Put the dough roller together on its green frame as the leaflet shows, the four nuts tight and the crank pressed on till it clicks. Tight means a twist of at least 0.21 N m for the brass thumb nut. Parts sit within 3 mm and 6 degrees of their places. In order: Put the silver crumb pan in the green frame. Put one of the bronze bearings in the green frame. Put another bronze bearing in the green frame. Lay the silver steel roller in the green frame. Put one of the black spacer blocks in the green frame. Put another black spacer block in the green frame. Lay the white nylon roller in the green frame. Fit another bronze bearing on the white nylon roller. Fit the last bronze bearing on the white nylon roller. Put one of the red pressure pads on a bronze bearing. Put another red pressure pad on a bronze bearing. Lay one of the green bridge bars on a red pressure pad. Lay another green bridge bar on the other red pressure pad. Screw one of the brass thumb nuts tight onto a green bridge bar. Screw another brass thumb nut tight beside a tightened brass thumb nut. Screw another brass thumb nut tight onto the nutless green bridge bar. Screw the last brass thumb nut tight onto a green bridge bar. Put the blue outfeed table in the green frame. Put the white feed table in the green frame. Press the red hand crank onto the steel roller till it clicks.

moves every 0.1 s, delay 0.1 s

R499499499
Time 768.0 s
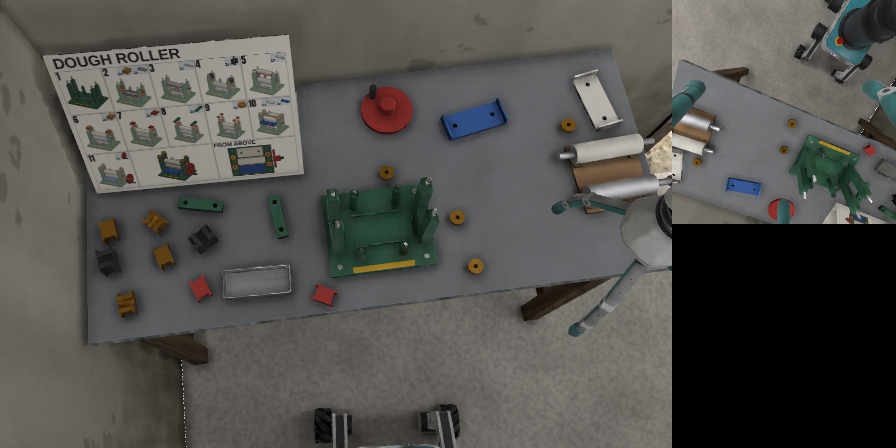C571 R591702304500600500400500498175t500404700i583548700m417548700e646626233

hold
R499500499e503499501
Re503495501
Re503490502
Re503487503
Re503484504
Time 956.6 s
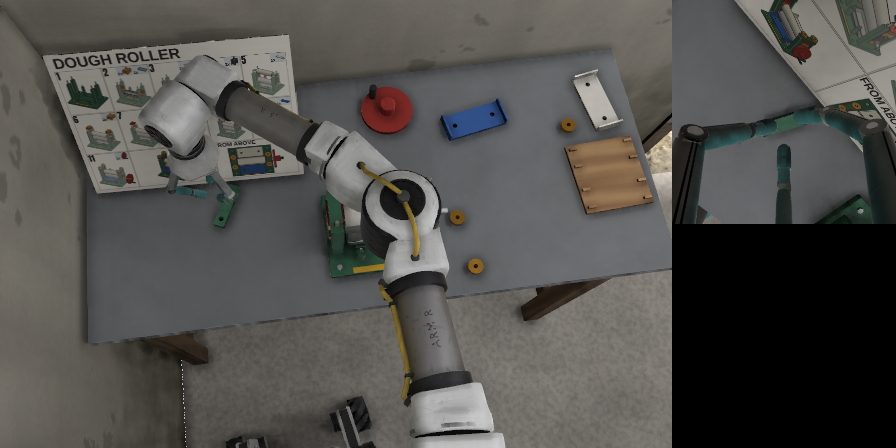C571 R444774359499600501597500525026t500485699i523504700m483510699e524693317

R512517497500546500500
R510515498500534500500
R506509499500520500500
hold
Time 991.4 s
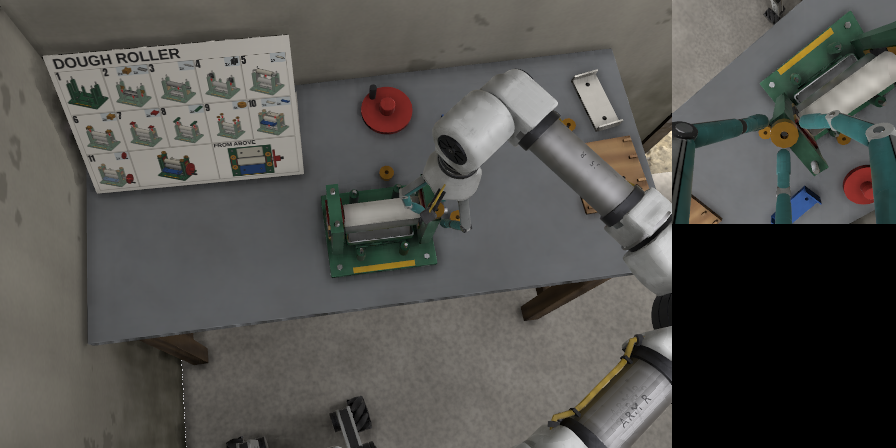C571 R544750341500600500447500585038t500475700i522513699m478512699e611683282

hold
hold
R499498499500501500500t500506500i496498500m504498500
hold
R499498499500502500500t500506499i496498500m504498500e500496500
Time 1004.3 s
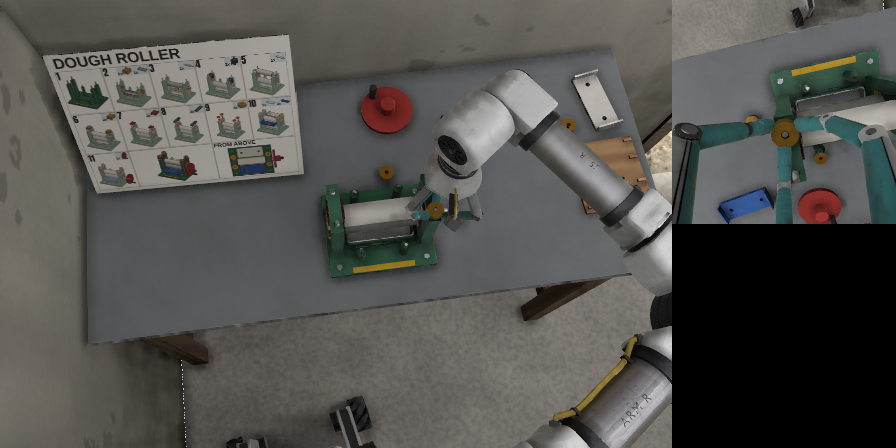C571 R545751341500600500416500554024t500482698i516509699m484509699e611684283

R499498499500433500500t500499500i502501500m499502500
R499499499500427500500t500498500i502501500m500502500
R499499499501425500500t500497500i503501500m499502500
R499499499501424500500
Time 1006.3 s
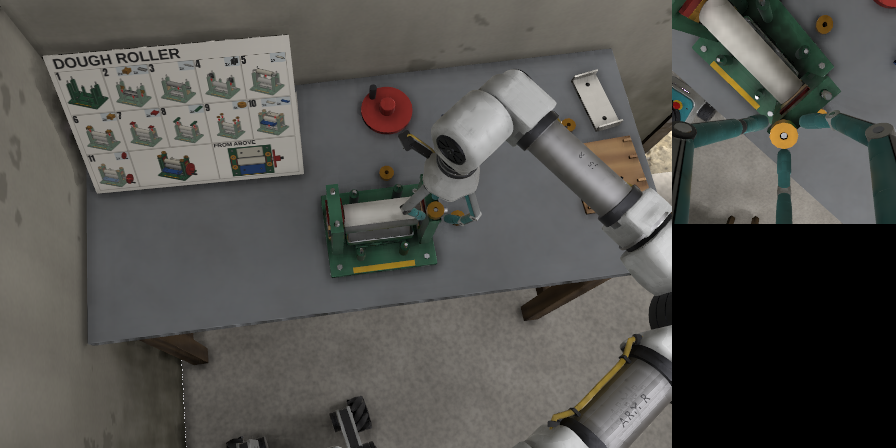C571 R544751342500600500580500560038t500475699i522513699m478513699e611684283

R500499499500424499500
R499499499500428500500
R499499499500449500500
R499499498500473500500
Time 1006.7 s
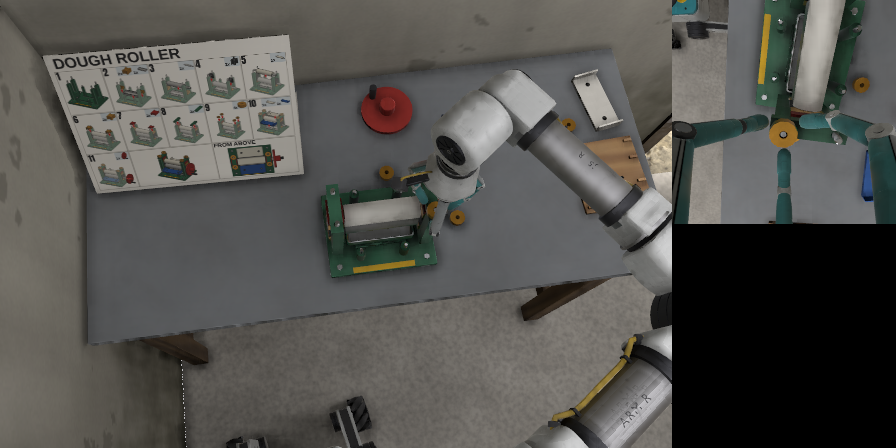C571 R544751342500600500505500600038t500475699i522513699m478513699e611683283

hold
hold
hold
hold
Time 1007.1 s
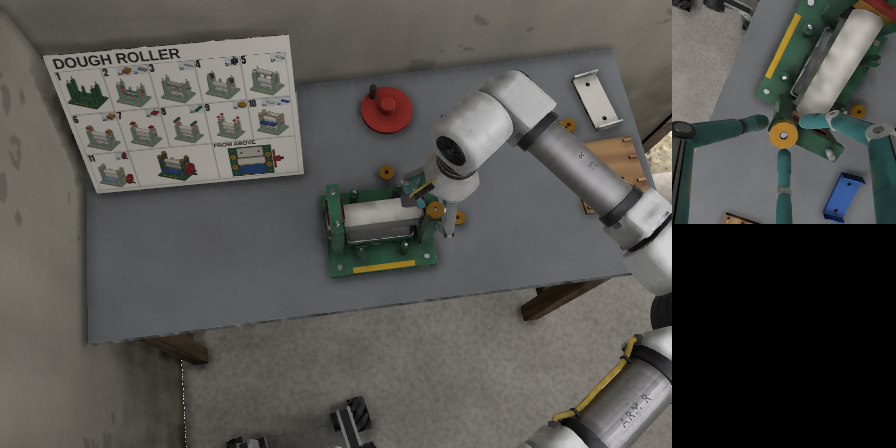C571 R544751342500600500491500600038t500475699i522513699m478513699e611683283

R499499499500501500500t500504500i496498500m504498500
hold
R499499499500502500500t500504500i496498500m504498500
R499499499500506500500t500504500i496497500m504497500
R499499498500526500500t500504500i496498500
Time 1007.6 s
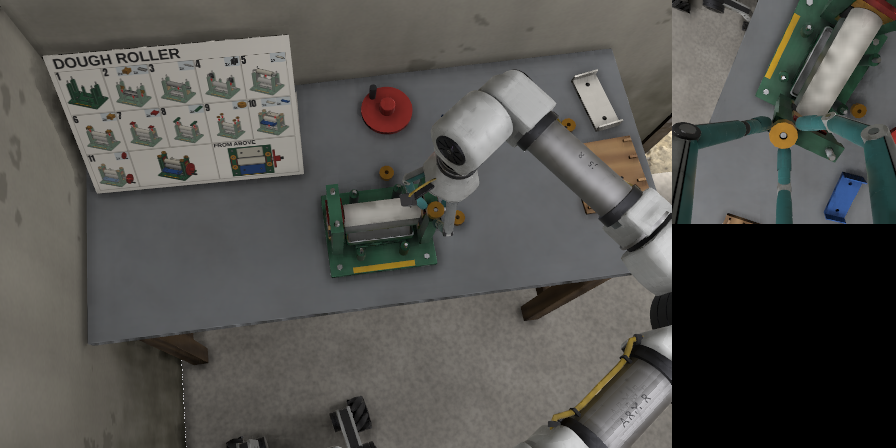C571 R544751342500600500494500600028t500480699i517510699m483510699e611683283

R499498498500549500500t500501500i499499500m501499500
R500498498500567500500t500512496i483491494m516490494
R500498499500574500500t500523491i469484485m531481485
R500498498500575500500t500526489i464482482m534477482
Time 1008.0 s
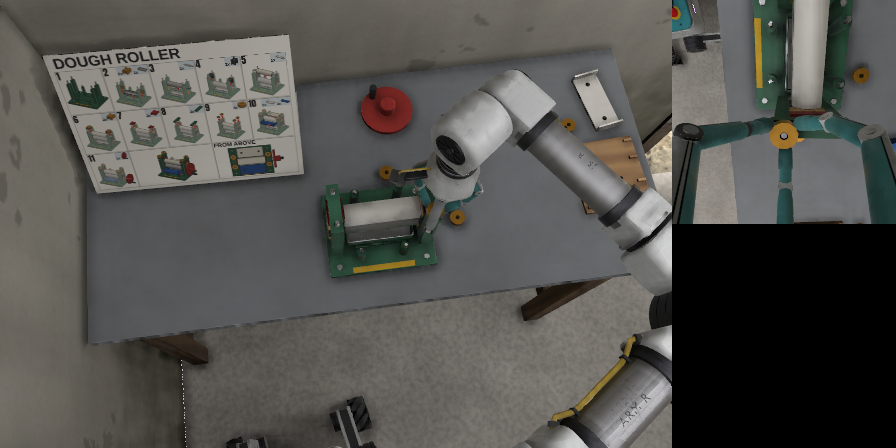C571 R544751342500600500557500582023t500483698i516508699m486511699e611684283

R500498498501576500500t500523491i467484485m530478485
R500498498501576500500t500522492i468485486m527478486e502497498
R500498498500576500500
R500498499500576500500
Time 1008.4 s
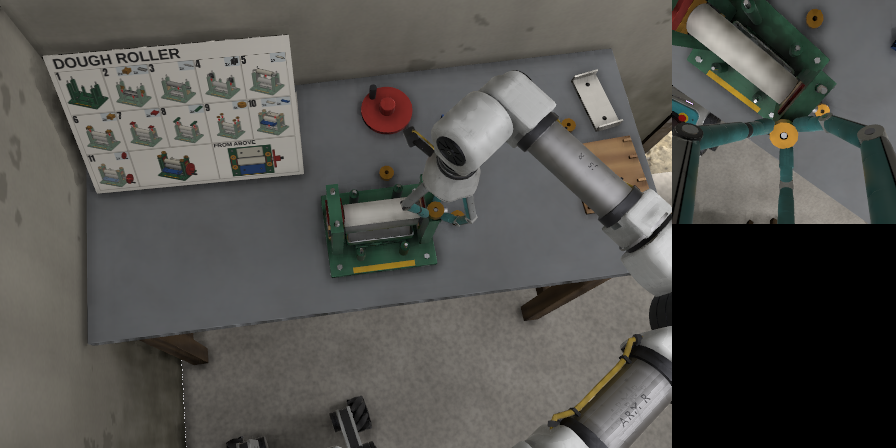C571 R545751342500600501600500507022t500483698i515508699m486511699e611683282

R499498499500576500500
R499498498500576500500
R499498498500574500500
R499497498500564500500
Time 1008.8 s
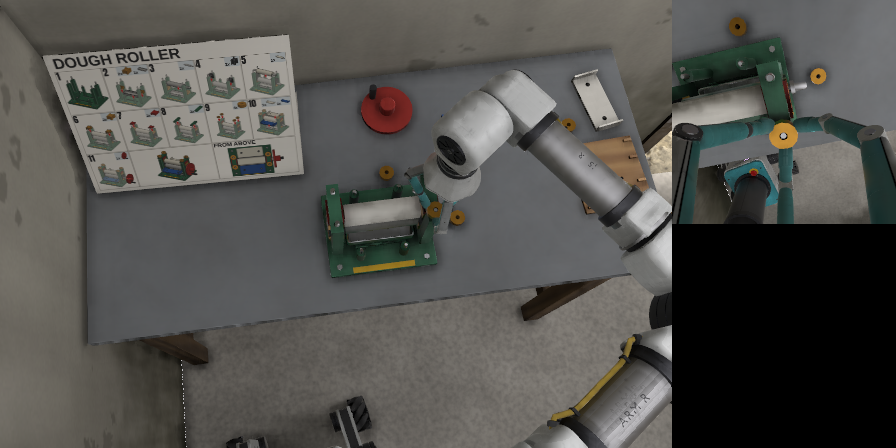C571 R545751341500600500568500426022t500483698i515508699m486510699e611684283

R498497498500554500500i469485486m527478486
R498497498501546500500
R499497499501543500500e501498498
R499497499500541500500
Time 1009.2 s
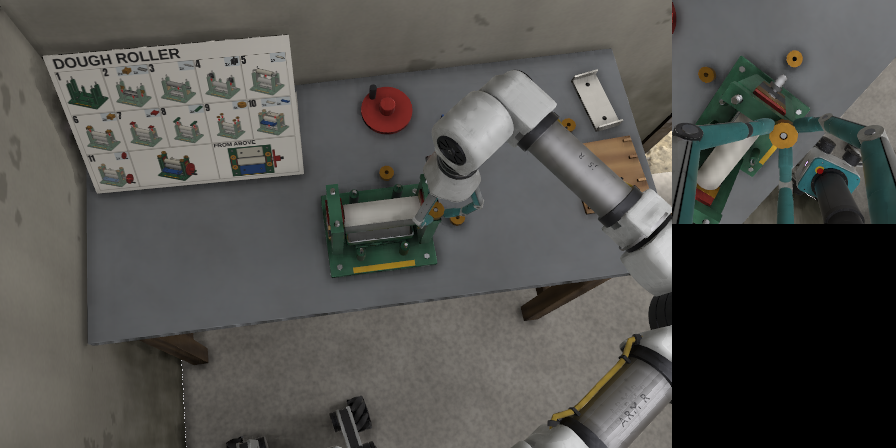C571 R545751341500600500514500401022t500483698i515509699m486510699e611684282

R498498499500541500500t500522492m527477485
R498498499500541500500
R498497499500541500500
R498497499500541500500
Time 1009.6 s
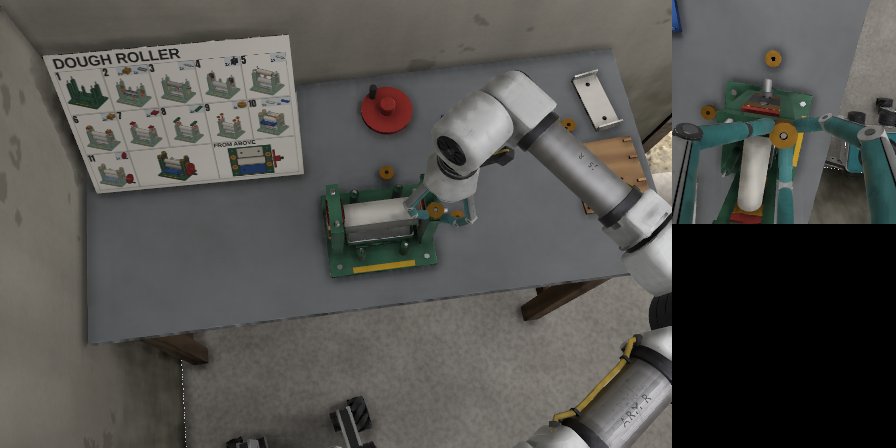C571 R545751341500600500466500406022t500483698i515509699m486510699e611684283

R499497499501541500500
R499497499501542500500i468486485m527476485
R498498499501542500500e501498499
R498498499500542500500
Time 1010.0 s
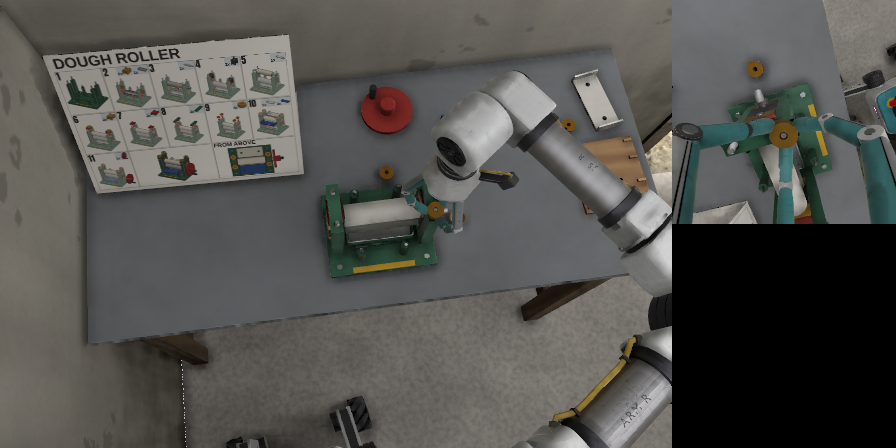C571 R544751341500600500426500433022t500483698i515508699m486511699e611684282

R499498499500541500500
R499498499500541500500i466488485m525473485
R500498499500540500500t500524491i464489484m524472485
R500498499500533500500i463491484m522470485
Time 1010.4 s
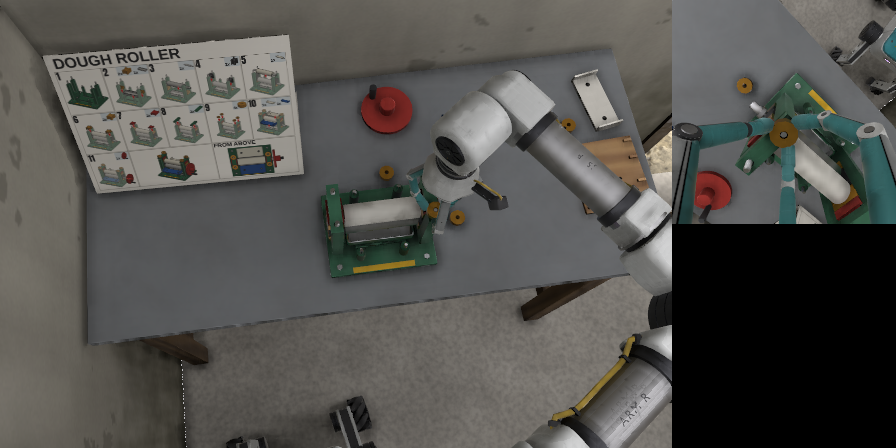C571 R544751341500600500403500475022t500482698i517505699m489512698e611684283

R500498498500524500500
R500498498500518500500i461493484m520468485
R499498498500494500500i461494484m519466485
hold
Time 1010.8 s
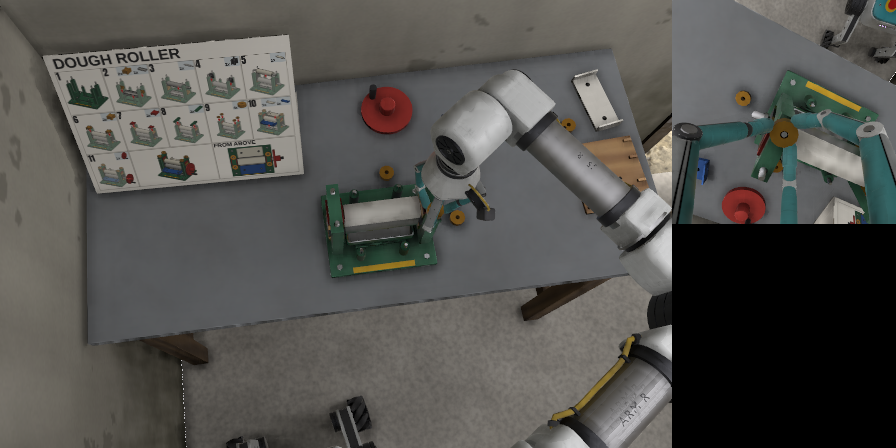C571 R544751342500600500400500494022t500482698i517505699m490513698e611684283

Rt501524491i461495484m519465484
hold
Rt501524491m519466484
Rt500513496i482495494m513487494
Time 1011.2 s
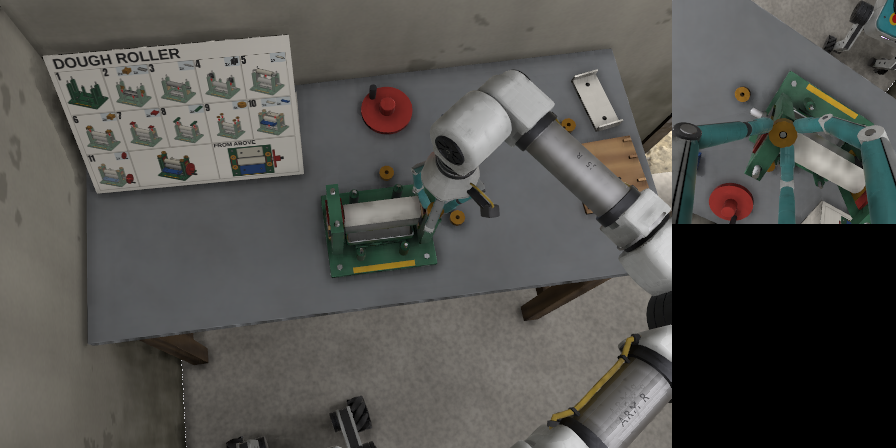C571 R544751341500600500401500484022t500481698i514509699m488511698e611685283

Rt500501500i501499500m500501500
Rt500499500i502499500m499501500
Rt500498500i501500500m498500500
Rt500498500i501500500m498499500
Rt500498500i501501500m497500500
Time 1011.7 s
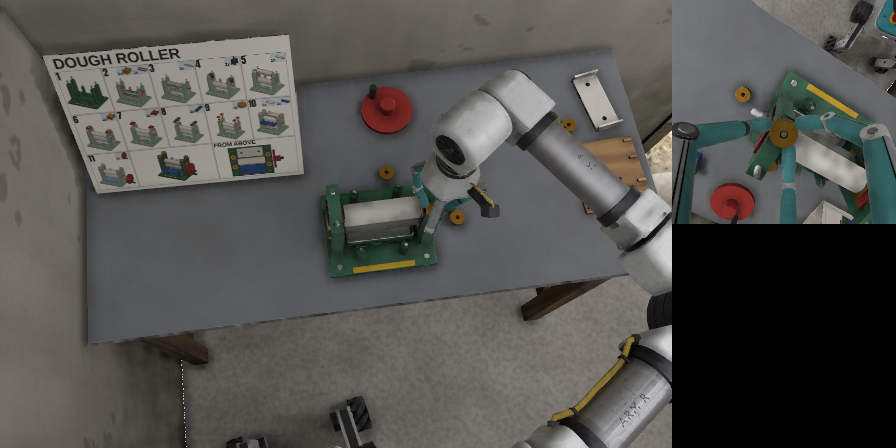C571 R544751341500600500401500485028t500479698i518509699m486514699e611685283

Rt500493500i507505500m490502500
Rm490502500
Rt500496501m493501501
Rt500499501m497499501
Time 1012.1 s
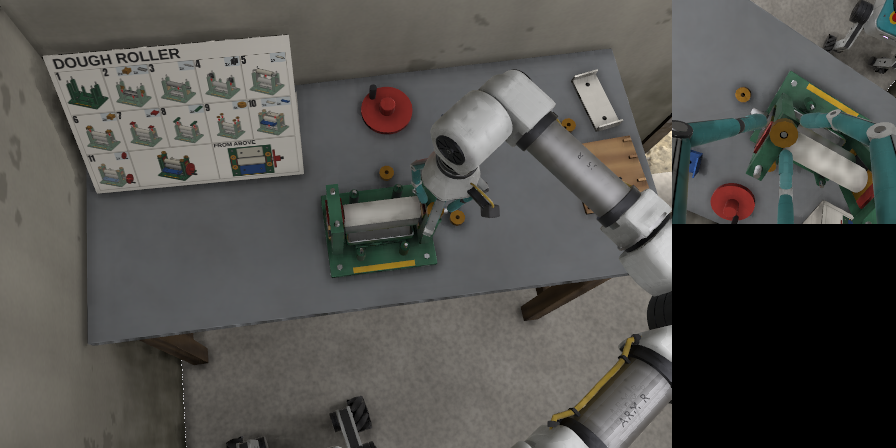C571 R544751341500600500401500485043t500472699i524514699m476515699e611685283

hold
R499498499
R500491498
R500479498
R504470500500490500500
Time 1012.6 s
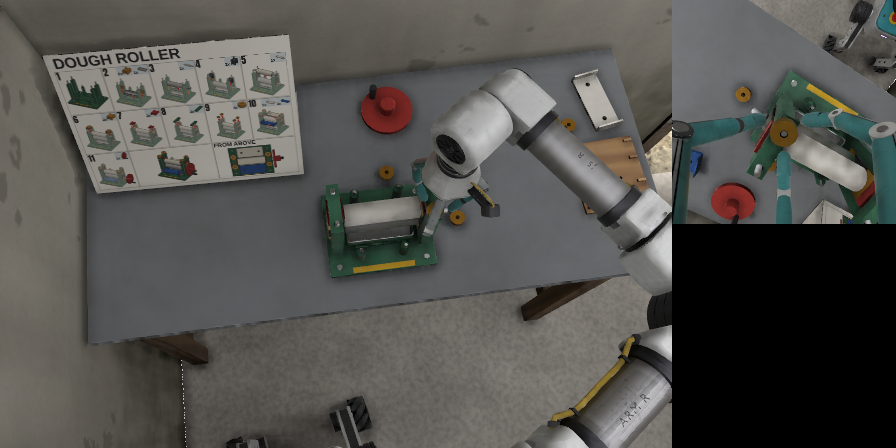C571 R544749341500600500401500485044t500472699i525514699m475514700e611684283

R510467505500473500500
R517472509500456500500
R520481512500446500500
R521489513501442500500
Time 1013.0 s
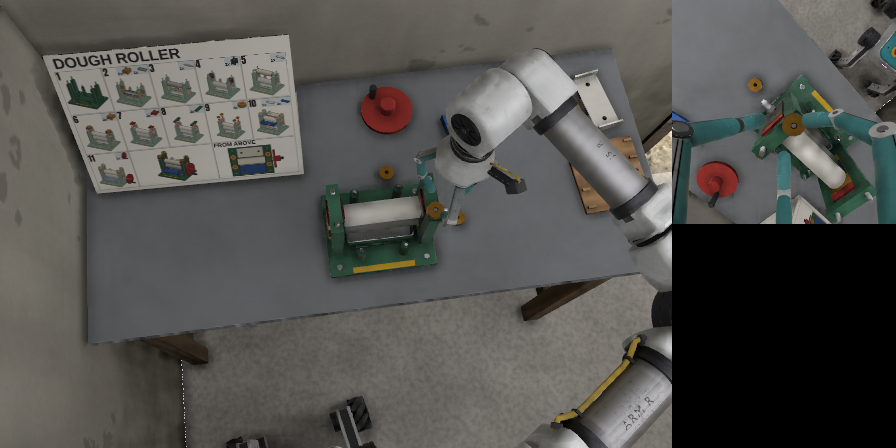C571 R549739344500600500416500446044t500472699i525514699m475514700e611682282

R521495513501440499500
R521501513501439499500
R520507512500439499500e504498495
R518514510500439499500
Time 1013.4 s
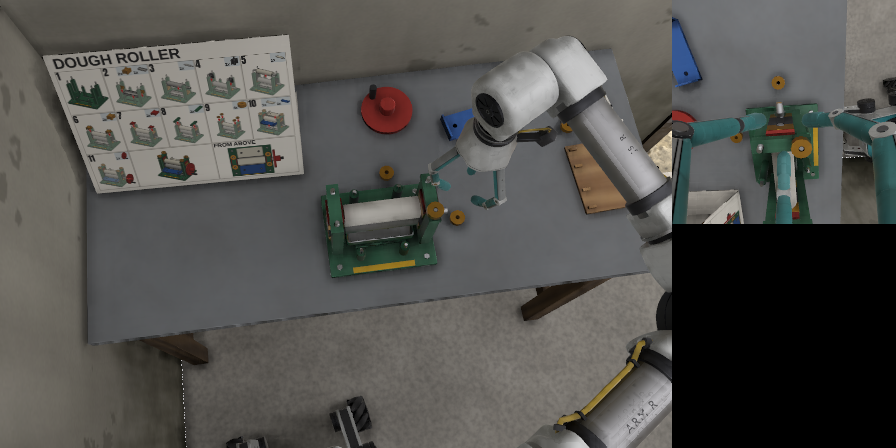C571 R557740349500600500472500404044t500472699i525514699m475514700e612682281

R515520507500439500500
R512529505501446500500
R509539503501457500500
R505551502501472500500
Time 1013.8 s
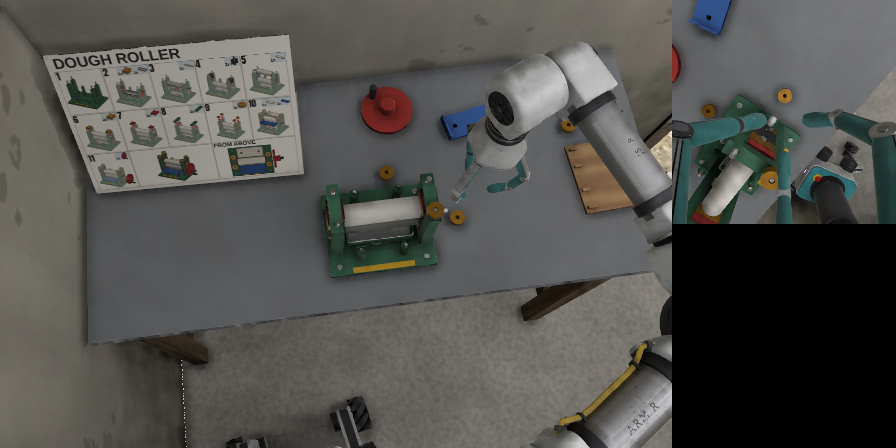C571 R562749352500600500535500406044t500472699i525514699m475514700e613683279

R502561502500485500500
R501564501
R501559499
R501546497
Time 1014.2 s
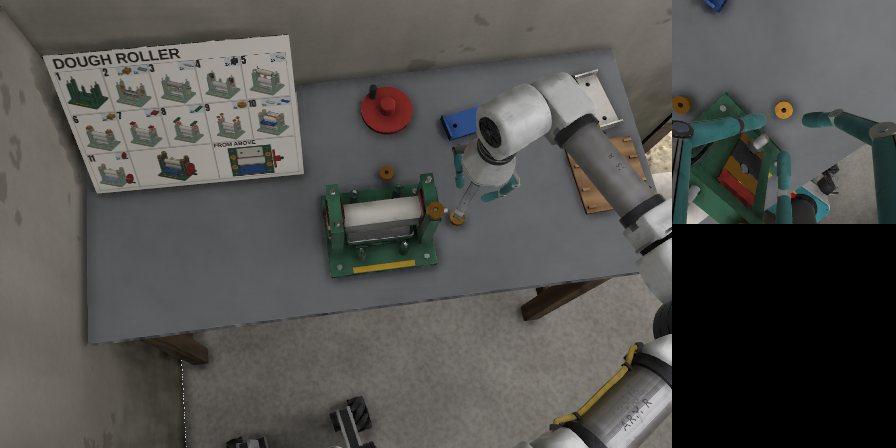C571 R563770353500600499547499412044t500472699i525514699m475514700e613688280

R500533496
R499520497
R499510498501500500500
hold
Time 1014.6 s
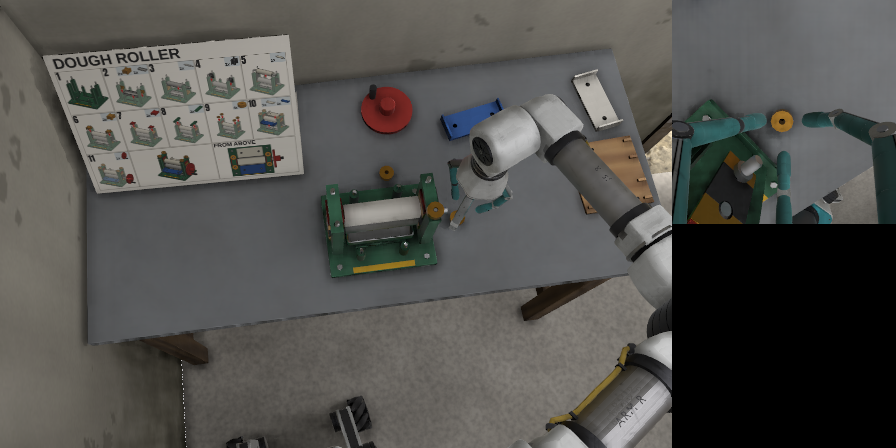C571 R563780352500600500547500412044t500472699i525514699m475514700e612690280

hold
hold
R498508499500499500500
R496517499500498500500
